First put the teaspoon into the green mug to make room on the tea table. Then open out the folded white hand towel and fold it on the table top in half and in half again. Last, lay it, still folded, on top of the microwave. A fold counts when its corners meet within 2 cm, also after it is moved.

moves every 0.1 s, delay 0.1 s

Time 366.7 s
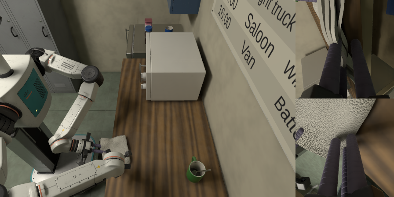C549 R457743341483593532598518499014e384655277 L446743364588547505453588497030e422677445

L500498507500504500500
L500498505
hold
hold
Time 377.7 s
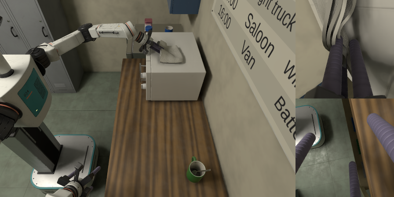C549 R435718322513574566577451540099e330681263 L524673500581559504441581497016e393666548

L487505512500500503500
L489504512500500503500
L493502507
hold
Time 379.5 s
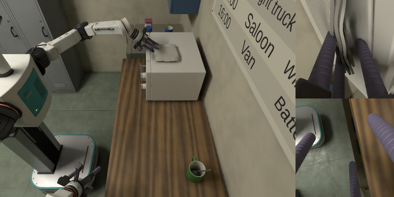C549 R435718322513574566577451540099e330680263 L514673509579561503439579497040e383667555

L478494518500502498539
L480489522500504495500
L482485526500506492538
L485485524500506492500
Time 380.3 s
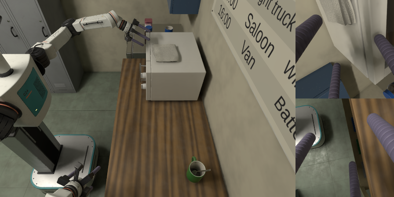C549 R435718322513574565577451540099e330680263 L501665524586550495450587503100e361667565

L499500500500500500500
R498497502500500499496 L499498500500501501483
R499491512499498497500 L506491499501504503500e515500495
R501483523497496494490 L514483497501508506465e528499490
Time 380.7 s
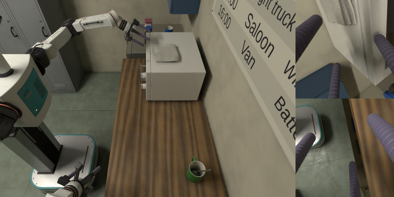C549 R435718323514574565577450541096e331680263 L502665524586551494449586504096e364667564

R502475533495495491500 L521483495501510508500
R502470540495494489493 L525486493502511508487
R501469542495493488500 L528493492502510507500
R501469542495493488494 L529499492502508506488
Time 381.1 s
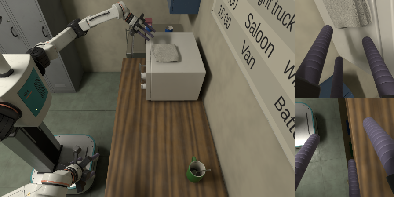C549 R436707338519577561565444551082e336677263 L512659522577561482441579514052e381664556

R501468543495493488500 L530502492502507506500
R501469542495493488494 L530503492503507505487e539494470
R502471540496494488500 L529503492503506505500
R502473539496494489494 L527503493502505505489
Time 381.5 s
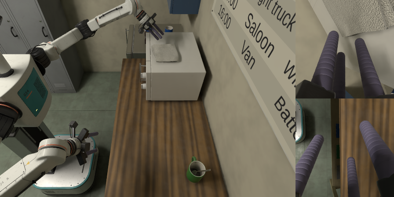C549 R437693357527578557548438562070e346667263 L526660518568569475436572524028e397660544

R502476535496494490500 L523501494502505504500
R503480531497495491500 L519502495502504503500
R503483528497495492500 L517502495502503503500
R504482532496494491495 L515505495501503502497
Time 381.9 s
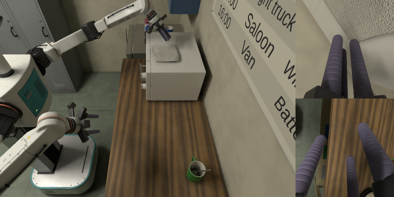C549 R439684373533577554534437570064e356655266 L537662515561574472433567531017e409654529

R506479540496493489500 L513511496501503502500
R508479547495493487495e535465520 L510514499501502502500
R510479549494493486500 L505513499501501501500
R511481549495492487496 L501510499
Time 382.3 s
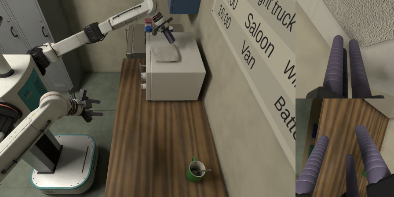C549 R442675391541575552515439578054e370638275 L543667514557577470432564535014e415652520

R511483549495492487500 L499507500
R513485549494492486497 L498505500
R514486549494492486500 L498505499
R515486549495492486496 L498504499
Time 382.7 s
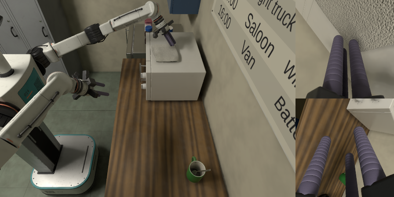C549 R448668413549571550493446584047e384623291 L543671514557577471432564535014e414654521

R515487549495492486500
R514487548494492486497
R514486549494492486500
R516486549495493486497
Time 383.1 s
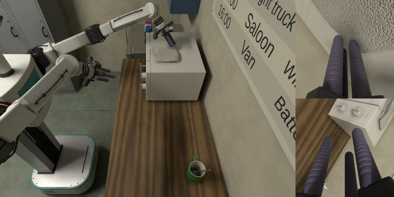C549 R454663436557565550472458586040e394612312 L543672514557577470432564535014e414655522

R518488548495493486500
R519490547495492486500
R521492547495492486500
R524494546495493487496
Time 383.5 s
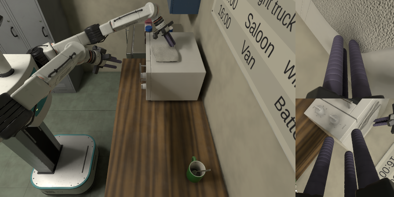C549 R462659459563557552454473585037e400607333 L543672514557577470432564535014e414655522

R526496545495494487500
R528498543495494488500
R530500541496494489500e513510544
R531502540496494489500
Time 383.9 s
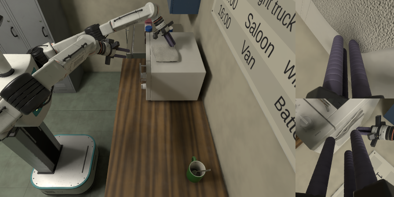C549 R474658480567551554442489581033e406609354 L543672514557577470432564535014e414655522

R531503540496494489500
R532503540496494489500
R532503540496494489500
R531505536497496490500
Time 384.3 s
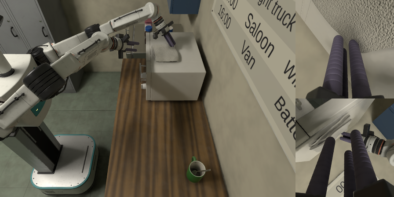C549 R487660499568544558434504575033e410617373 L543672514557577471432564535014e414655522

R528507529498497492500
R523508522499498494500
R519509514
R517509509500500499500
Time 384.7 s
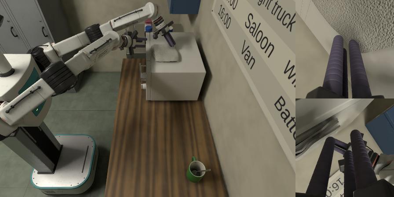C549 R498664513570540560431513571033e412627387 L543672514557577470432564535014e414654522

R515509508
R513509508
R511508507
R508505504
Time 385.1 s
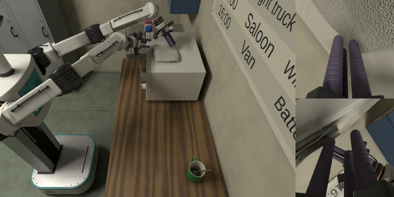C549 R505669518570540560431513571033e413635394 L543672514557577471432564535014e414654522

R502502501
hold
hold
hold
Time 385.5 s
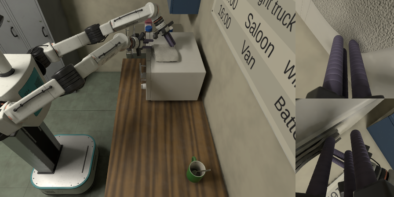C549 R506670519570539560431514571033e413637395 L543672514557577470432564535014e414654522

hold
hold
R498499496 L497499497
L497499496
R498499497
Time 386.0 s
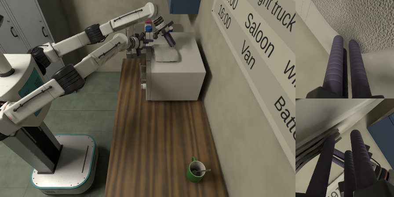C549 R506670519570539560431514571033e413636394 L543672513557577470432564535014e414655522

hold
hold
hold
R501500498
R504500498 L497498499
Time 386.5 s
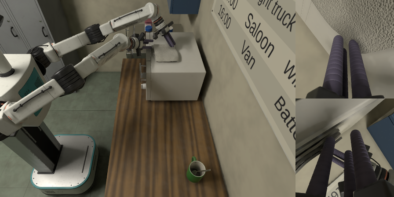C549 R507671519570539560431514571033e414637394 L543672513557577470432564535014e414655522

R504500498
R503500498
R501499498
R501498498
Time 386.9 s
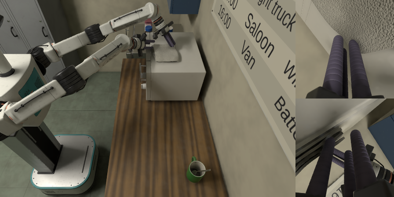C549 R509671518570539560431513571033e414639395 L543672514557577470432564535014e414655522

R502499498
R502499498
R502499498 L498499499
R502499498
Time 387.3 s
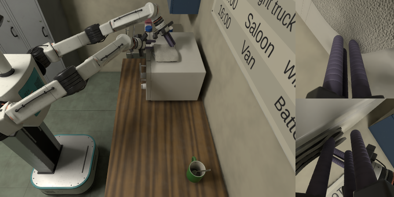C549 R511671519570540560431513571033e414640396 L543672514557577470432564535014e414655522

R502499498
R501498498
hold
R498499498
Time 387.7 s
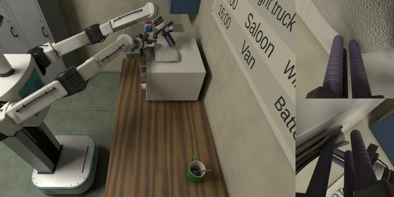C549 R512671518570539560431514571033e414641397 L543672514557577470432564535014e414655522

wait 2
R498499499499497499497
R497499500498493498500
R497499499497492497500
R497499499497492497497
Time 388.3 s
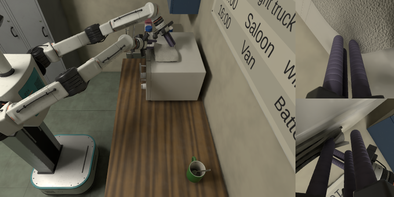C549 R512671519567540563427517566030e416643395 L543672514557577470432564535014e414655522

R496499500497491498500
R496500500497492498500
R497499499499493498500
R497499499500495500497
